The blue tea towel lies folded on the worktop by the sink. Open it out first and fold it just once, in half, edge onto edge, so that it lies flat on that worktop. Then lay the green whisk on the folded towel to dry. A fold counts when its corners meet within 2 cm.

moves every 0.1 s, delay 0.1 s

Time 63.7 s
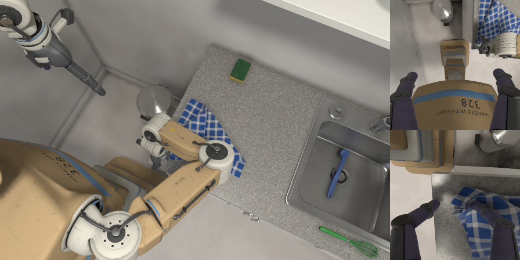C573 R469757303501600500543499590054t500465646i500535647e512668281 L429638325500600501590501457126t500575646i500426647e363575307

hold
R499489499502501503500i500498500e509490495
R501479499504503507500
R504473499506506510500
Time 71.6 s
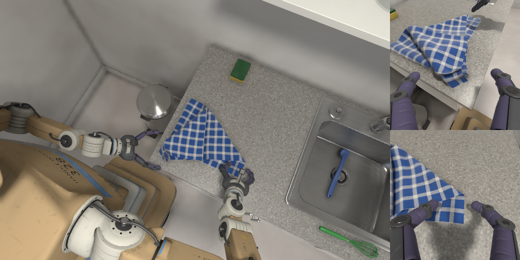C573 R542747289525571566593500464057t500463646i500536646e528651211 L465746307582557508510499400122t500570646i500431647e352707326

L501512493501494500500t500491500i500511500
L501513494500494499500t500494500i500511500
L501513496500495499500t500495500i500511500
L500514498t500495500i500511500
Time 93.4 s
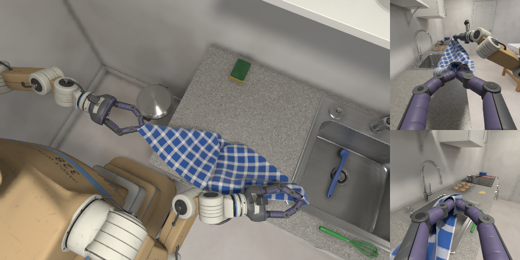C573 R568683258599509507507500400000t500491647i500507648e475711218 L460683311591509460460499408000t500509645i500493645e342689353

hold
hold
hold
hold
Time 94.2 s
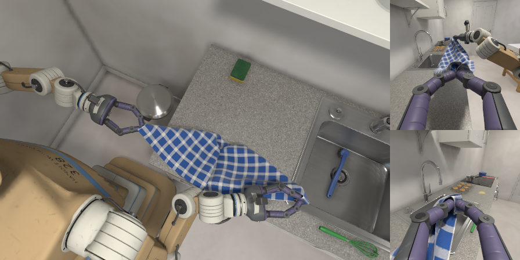C573 R568683258599509507507500400000t500491647i500507648e474711218 L460683311591509460460499408000t500509645i500493645e342690353

hold
hold
hold
hold
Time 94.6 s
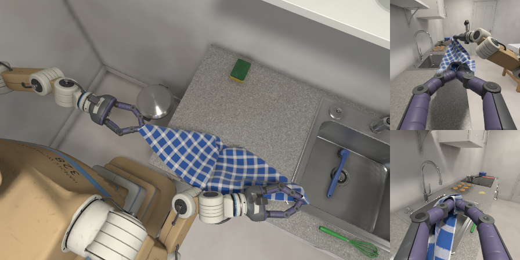C573 R568683258599509507507500400000t500491647i500507648e474711218 L460683311591509460460499408000t500509645i500493645e342690353

hold
hold
hold
hold
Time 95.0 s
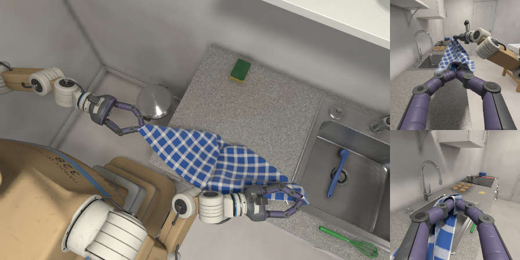C573 R568683258599509507507500400000t500491647i500507648e474711218 L460683311591509460460499408000t500509645i500493645e342690353

hold
hold
hold
R501494499 L498494501
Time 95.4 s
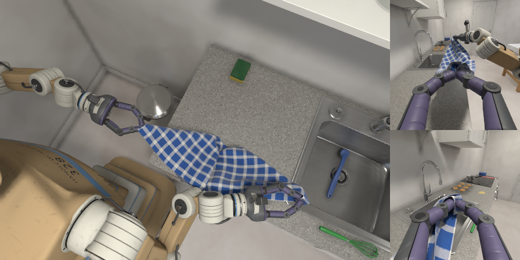C573 R568683258599509507507500400000t500491647i500507648e474711218 L460683311591509460460499408000t500509645i500493645e342690353

R505489500 L497488502
R509483500501499499500 L497483505500499499500
R512480500 L498479506499498499500
R513478500500499499500 L498477505499498498500
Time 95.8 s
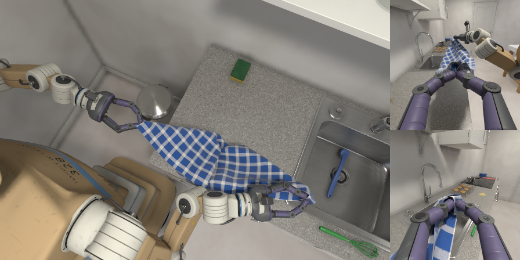C573 R571679259599508508508500400000t500491647i500507648e478710219 L459679313592508461461499408000t500509645i500493645e343688354

R514476500500499498500 L498476505
R514476499500499498500 L497478506500498498500
R513477499 L496478506e501489509
R509481499500499499500e521489493 L496482505499498499500
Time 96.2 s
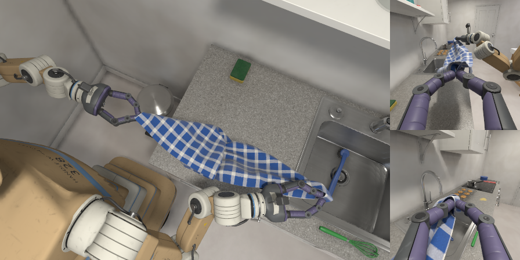C573 R579669259599507509509500400000t500491647i500507648e490707221 L459669316593506464464500407000t500509645i500493645e343684358

R506485499 L497486503499499499500
R502491499 L498491501
hold
hold
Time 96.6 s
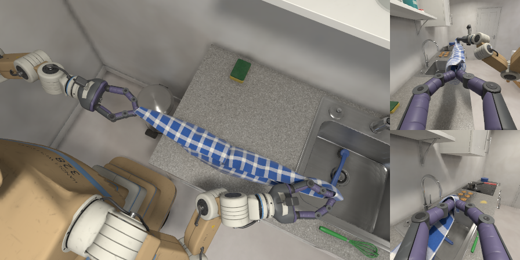C573 R581666259599506510510500401000t500491647i500507648e494704219 L459665317593505465465499406000t500509645i500493645e344682359

hold
hold
hold
hold
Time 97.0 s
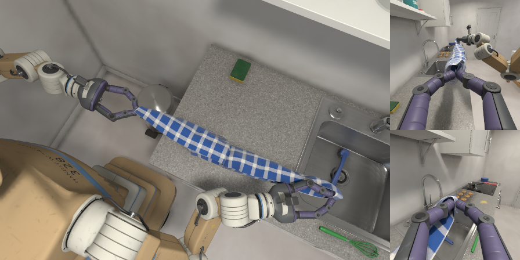C573 R581666259599506510510500401000t500491647i500507648e494704219 L459665317593505465465499406000t500509645i500493645e344682359

hold
hold
hold
hold
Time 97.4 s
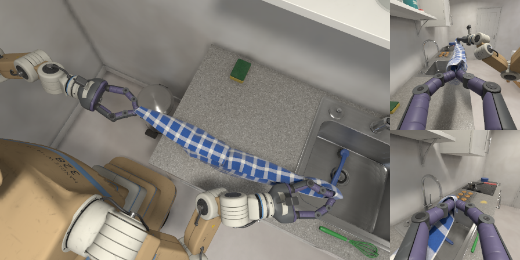C573 R581666259599506510510500401000t500491647i500507648e494704219 L459665317593505465465499406000t500509645i500493645e344682359

hold
hold
hold
hold
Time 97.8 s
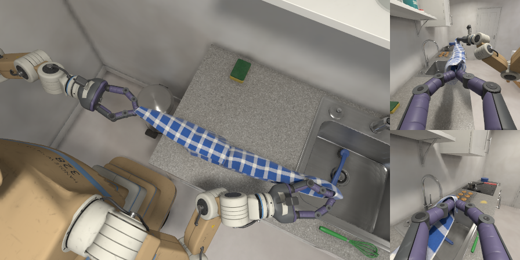C573 R581666259599506510510500401000t500491647i500507648e494704219 L459665317593505465465499406000t500509645i500493645e344682359

hold
hold
hold
hold
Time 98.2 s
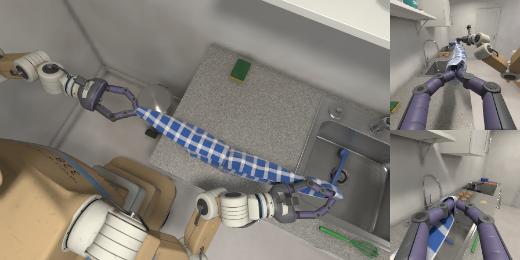C573 R581666259599506510510500401000t500491647i500507648e494704219 L459665317593505465465499406000t500509645i500493645e344682359

hold
hold
hold
hold
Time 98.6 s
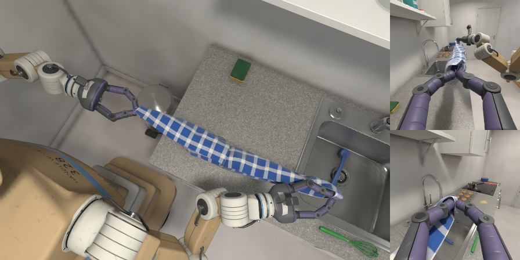C573 R581666259599506510510500401000t500491647i500507648e494704219 L459665317593505465465499406000t500509645i500493645e344682359

R504502510500498500500 L503503511500498500500
R510507523500495501500 L509508524501495501500
R514514534499493503500t500518491i500475486 L515514534501493502500
R517519539499491504500t500520490i500471484 L519518540501491503500t500485493i500519490
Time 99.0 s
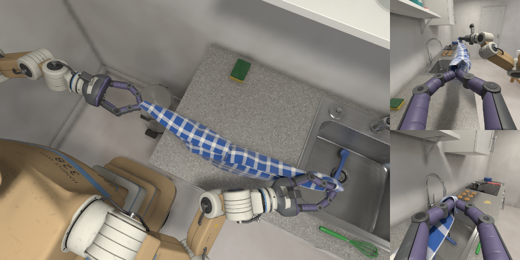C573 R584668265599507514514500401000t500491647i500507648e496703218 L462668323595506469469499405000t500509645i500493645e344682359

R516521538499490504500t500523488i500468480 L519521540500490503500e507500499
R514522535499490505500t500525486i500464477 L516522536501489503500t500482491i500523487
R511523529499490505500t500527484i500461474 L512523530501489503500t500479488i500527483
R508523524499489505500t500530482i500459470 L509523525501489504500t500477486i500531480
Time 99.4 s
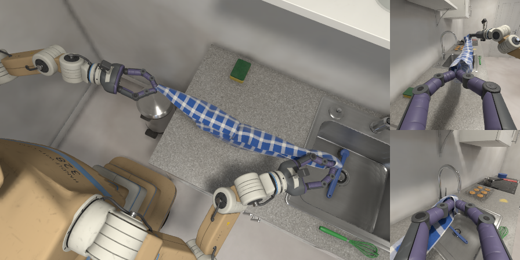C573 R591678280596514526526499403000t500491647i500507648e500700218 L470677340598510482482499402000t500509645i500493645e346682358

R504524518499489504500 L506524518501489504500t500474484i500534476
R502524512499489505500 L504525511501490503500t500472482i500537473
R498525503499491505500i500459471e497498489 L500525502501493504500
R494525493498494506500 L496525495501496505500t500474484i500535476
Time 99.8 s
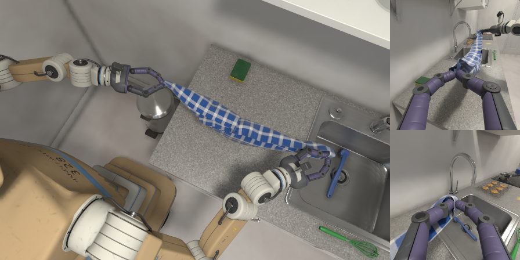C573 R594688287590520538539500408000t500491647i500507648e500700217 L474688347599515496496499400000t500508645i500493644e348686355

R489526483497496506500t500528484i500462474 L490525485500499505500t500479488i500528483
R485525475497497506500t500529483i500461473 L486525477500501505500t500485493i500520490e492508495
R481525468497497506500t500526485i500464476 L482526468500502506500t500487494i500517492
R480526464497497506500t500529483i500461473e478494468 L481527464501502506500
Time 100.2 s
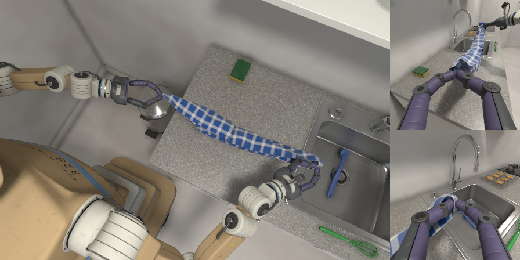C573 R590700280586529542544500410000t500491647i500507648e495699209 L470699340597523497497500400000t500509645i500493645e346690352

R481526464497497506500t500530482i500459471 L481528463501503506500i500518491
R483527467497497506500 L483529465500503506500
R486530475497498506500 L485530470500503506500
R490532483497497506500t500528484i500462474 L488530478500502506500
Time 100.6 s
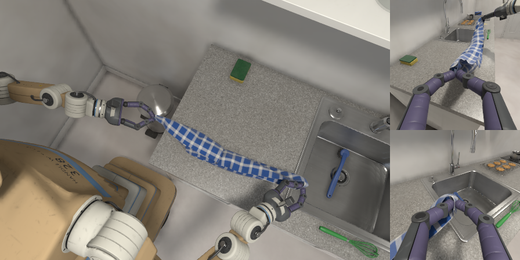C573 R582713265581539544548500412000t500491647i500507648e484697195 L462714324594532493493500400000t500509645i500493645e341697345

R494532492496495506500t500522488i500470482 L492531488500500507500e500506493
R498533498495494507500t500516492i500477488 L497533496500498507500
R500533503495493508500e517492500 L500534502501497507500
R501534505495492508500t500518491i500475487 L502535505500496507500
